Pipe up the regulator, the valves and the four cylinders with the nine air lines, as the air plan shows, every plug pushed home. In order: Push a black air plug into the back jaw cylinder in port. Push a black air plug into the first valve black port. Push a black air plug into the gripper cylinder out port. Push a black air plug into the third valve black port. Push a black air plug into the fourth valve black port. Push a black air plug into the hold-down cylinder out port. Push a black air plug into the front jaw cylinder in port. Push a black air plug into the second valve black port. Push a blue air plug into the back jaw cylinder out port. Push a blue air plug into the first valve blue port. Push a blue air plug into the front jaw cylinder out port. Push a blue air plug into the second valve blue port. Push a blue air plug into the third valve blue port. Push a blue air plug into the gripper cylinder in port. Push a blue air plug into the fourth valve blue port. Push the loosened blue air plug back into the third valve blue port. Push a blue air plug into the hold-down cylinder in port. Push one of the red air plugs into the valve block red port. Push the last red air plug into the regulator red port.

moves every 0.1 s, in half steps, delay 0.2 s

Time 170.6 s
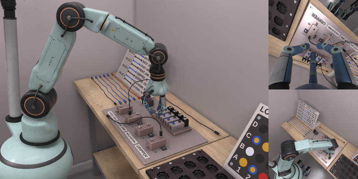C526 R521641495499600501452499588024t500480646i517510646m482509646e442542501

R462482516500524502500
R452486523500528504500
R451496528503530508500
R451500534503530510500
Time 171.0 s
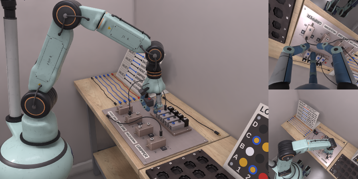C526 R514639498498600501465498594024t500480646i517510646m482509646e437539502

R448500538503530510500
R446498542505530509500
R447500544505530509500
R449500546503530510500
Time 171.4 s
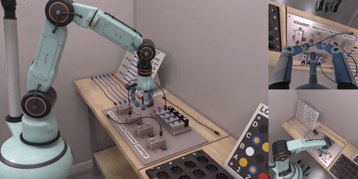C526 R503638506492600505488494599024t500480646i517510646m482509646e430537504

R450498552505530509500
R453498552505528509500
R455498551507528511500
R460504553509522511500
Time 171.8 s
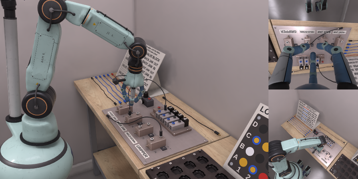C526 R492638517487599510510492599024t500480646i517510646m482509646e423535505

R458510555511518511500
R460514555511514511500
R460518553511514511500
R462524553513514511500
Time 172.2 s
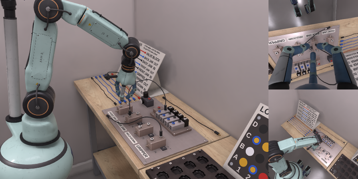C526 R482640529482597518525487596024t500480646i517510646m482509646e420534505

R462528553513514511500
R463530548511514509500
R463536544511514509500
R463542544513516511500
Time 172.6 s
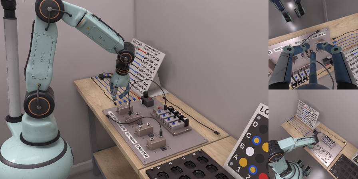C526 R474646540477593528536481591024t500480646i517510646m482509646e421534506

R466546542515516512500
R474550535518514514500
R479556529522512514500
R487564524526510513500
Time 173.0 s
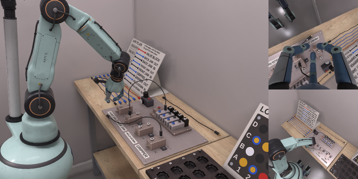C526 R466655549473587540548476584024t500480646i517510646m482509646e427536508

R492566519524508513500
R495556513519506512500
R497538506515504508500
R496520500
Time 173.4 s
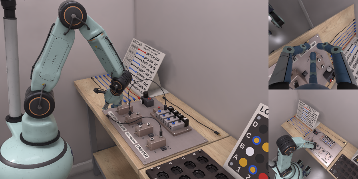C526 R464668554467576556556468576024t500480646i517510646m482509646e443544512

hold
R500500500
hold
hold
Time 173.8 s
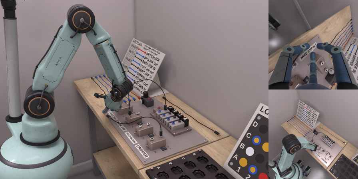C526 R464671555467574558557467575024t500480646i517510646m482509646e447546512

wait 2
R500504500502500500500
R500510500506498501500
R500514498510494501500
R500518498512492501500
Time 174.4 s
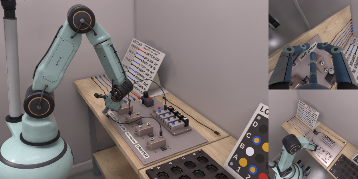C526 R464672555466573560557465575024t500480646i517510646m482509646e448547512

R500518498514492500500
R500520500514494500500
R500518500512494501500
R498518498512494503500
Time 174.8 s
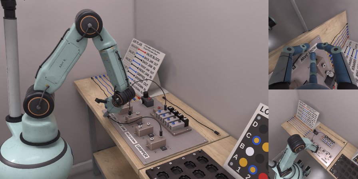C526 R463675554462566565553458574024t500480646i517510646m482509646e456552512

R498514498510494501500
R500510500506496501500
R500504500
hold
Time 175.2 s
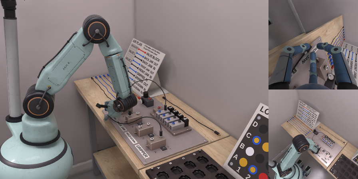C526 R463678554459561568551454573024t500480646i517510646m482509646e462557512

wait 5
R500502500
R500506498
R500508496
R500510496
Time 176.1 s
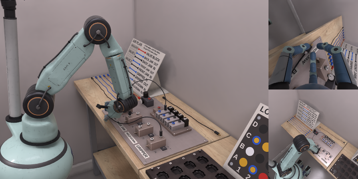C526 R463679554459561568551454573024t500480646i517510646m482509646e462558512

R500508498
R500506500
hold
hold
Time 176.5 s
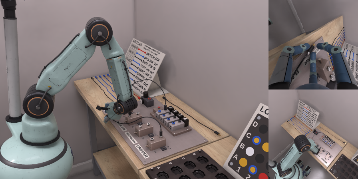C526 R463681554459561568551454573024t500480646i517510646m482509646e464559512

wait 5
Rt500509502m507496501
hold
Rt500511500
Rt500509498m508496499
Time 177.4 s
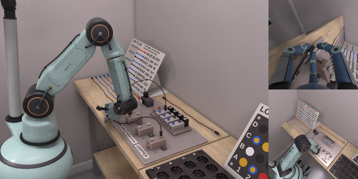C526 R463681554459561568551454573017t500485648i517510646m486508648e464559512

Rt500513495m508494498
Rt500515494
Rt500516492m508491496
Rt500514492
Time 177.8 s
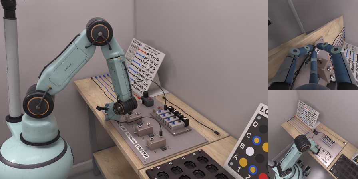C526 R463681554459561568551454573013t500494646i517510646m486511651e464559512

Rt500508494
hold
hold
hold
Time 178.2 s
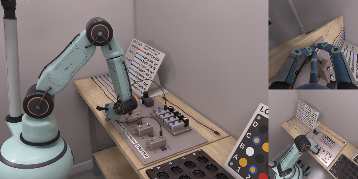C526 R463681554459561568551454573012t500497644i517510646m486512651e464559512

hold
Rt500490502m501500500
Rt500491499m501500500
Rt500491498m500501500
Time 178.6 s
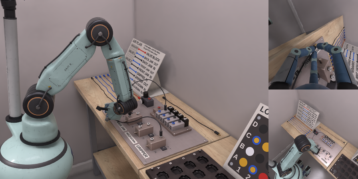C526 R463681554459561568551454573014t500493645i517510646m486512651e464559512

Rt500491498m499500500
Rt500490502m498500499
Rt500494504m494500499
Rm493501499
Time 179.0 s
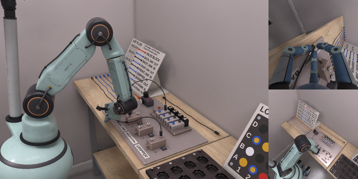C526 R463681554459561568551454573022t500481644i517510646m486512650e464559512

Rm492501499
Rm491500499
Rm490499499
Rm490498498
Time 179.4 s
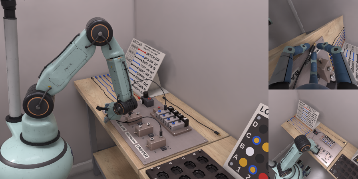C526 R463681554459561568551454573025t500480647i517510646m482513648e464559512

Rm491496498
R500502500500498500500i499500500m504497500
R502502502t500504499i496498499m505497500
R500502504498498500500t500508497i491495496m510494498
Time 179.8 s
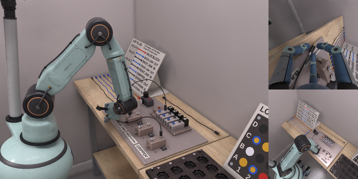C526 R463681554458561567550453573026t500480647i517510646m479512646e464559512

R501500506498496500500t500512494i486492492m514492493
R501498506498496500500t500497501i503501501m500500501
R500500504498498500500
R500500504498498500500t500492503m495502504
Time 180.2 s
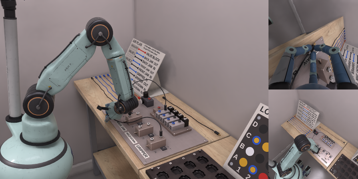C526 R463681555457562566548454575008t500487644i507504641m487508644e463559513

Rt500496501i504503502m498501502
Rt500499500
Rt500501500
hold
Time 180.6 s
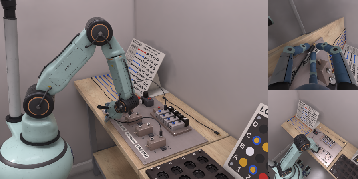C526 R463681555456562565548455575022t500480647i516510646m483510647e463559514

Rm500500499
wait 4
Rt500511500m507496501
hold
hold
Rt500508498m507495499
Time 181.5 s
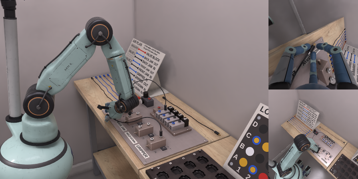C526 R463681555456562565548455575015t500488648i516510646m486509648e463559514

Rt500511496m507493498
Rt500513495m507491498
Rt500514494m508490497
Rt500512493
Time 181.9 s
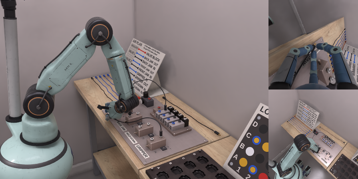C526 R463681555456562565548455575013t500493647i516510646m486511650e463559514

Rt500509494
hold
hold
hold
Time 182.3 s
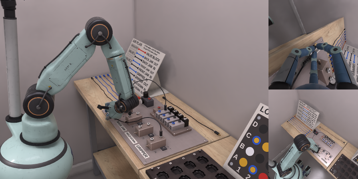C526 R463680555456562565548455575011t500497645i516510646m485512652e463559513

R502492496496500502500
R503482490492500505500
R504468483491500505500
R505460477490500503500
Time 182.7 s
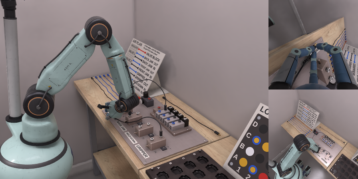C526 R464678554455563563549459577012t500497645i516510646m484511652e461557513

R505456477488502499500
R504458479487502493500
R505458477487502491500
R509460477487504491500
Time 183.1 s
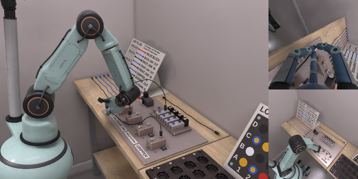C526 R465669549458570558549464580012t500497645i516510646m483511652e452549510

R513460476485504490500
R516462478485504490500
R515462476483508490500
R515462474481510490500
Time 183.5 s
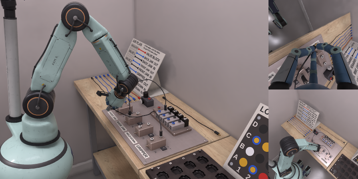C526 R467661544464578552549469581012t500497645i516510646m483511652e440542508

R515462474481510488500
R517464476481508488500
R519466476481510490500
R519466474481510490500
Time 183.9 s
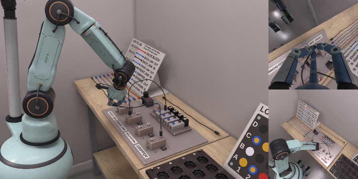C526 R472652537476588541553477581012t500497645i516510646m483511652e427536506

R519466472479510488500
R519468472479510488500
R517470474481514490500
R519472476481518494500
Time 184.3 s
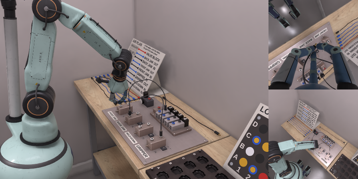C526 R476646531485594530558483580012t500497645i516510646m483511652e417533504

R520474478481520496500
R522476479483520496500
R522478479483520496500
R522478479483522496500
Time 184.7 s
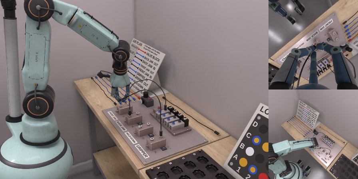C526 R480641526493598519568491573012t500497644i516510646m483511652e412533503

R524478483483522496500
R523482485483520496500
R519486488487514495500
R513490492492510497500
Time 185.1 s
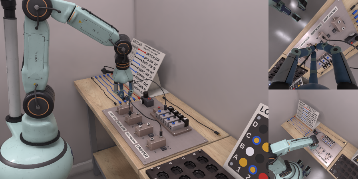C526 R485636522498600508579497561012t500497644i516510646m483511652e412532503

R506496495
R502500498498502500500
hold
hold
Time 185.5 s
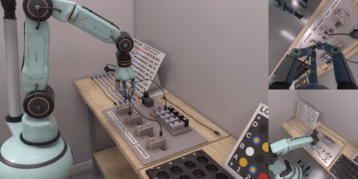C526 R487635521499600504582498558012t500497644i516510646m483511652e412532503

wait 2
R506496499500508500500
R514492496500518500500
R520488496498526500500
R524486495498534500500
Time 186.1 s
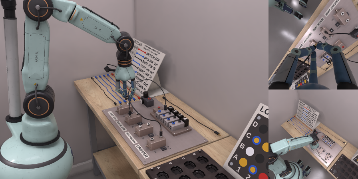C526 R488634520500600504584498554012t500497644i516510646m483511652e412533504

R528484497498536500500
R528484497498536500500
R528486497498536500500
R528488497500536500500
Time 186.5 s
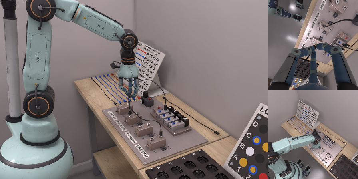C526 R493631519500600502595499532012t500497644i516510646m483511652e416533504

R526490499500536500500
R524492501498536500500
R526494501498536500500
R526494499498536500500
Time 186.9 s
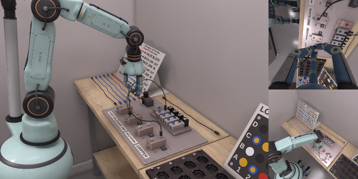C526 R500628519500600501600500502012t500497644i516510646m483511652e420534505

R524496499498536500500
R524498501498536500500
R525498503500536500500
R525500503500536498500
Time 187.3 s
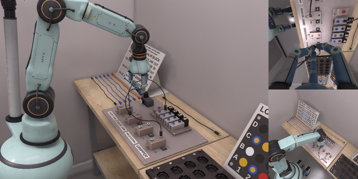C526 R505627519500600500597500475012t500497644i516510646m483511652e425536506

R525500503500536498500
R523500505500536500500
R521500506500536500500
R521502506500536500500
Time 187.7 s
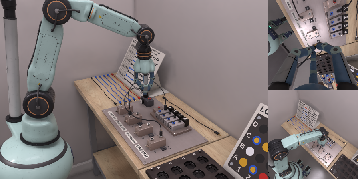C526 R510627520500600500586500449012t500497644i516510646m483511652e430537506

R521500506500538500500
R521500506500536498500
R523500505500536498500
R523500505500536500500
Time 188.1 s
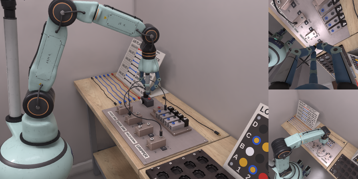C526 R514627521500600500571500430012t500497644i516510646m483511652e434539507

R523500505500536500500
R523500505500536500500
R521500506500536500500
R521500506502536500500
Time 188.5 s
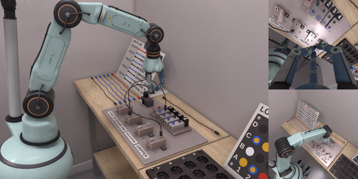C526 R519627522500600499550499413012t500497644i516510646m483511652e438541508

R521500506502534500500
R521502504502534502500
R520504502502536504500
R518504502505536506500
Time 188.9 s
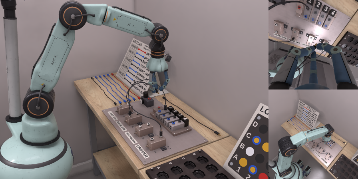C526 R524627524499600500525501403012t500497644i516510646m483511652e442543509

R518506502507536505500
R518508502507534505500
R519512504505534506500
R519512504505534506500
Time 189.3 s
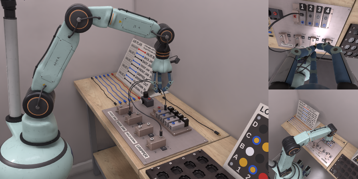C526 R528629525495600506494505400012t500497644i516510646m483511652e448546508

R521514504505536506500
R518514502505536506500
R518516502506536503500
R519518504506536503500
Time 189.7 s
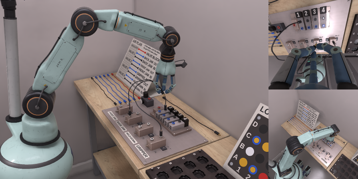C526 R532631525493599510471507405012t500497644i516510646m483511652e453549508

R519518504505534506500
R519518504505534506500
R518520502507536505500
R518520502509534505500
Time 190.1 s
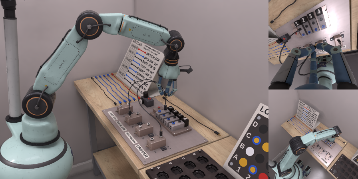C526 R536635526493599515447509416012t500497644i516510646m483511652e457553507

R518522502517528508500
R518524502523524511500
R520528500527520511500
R520530500529518511500
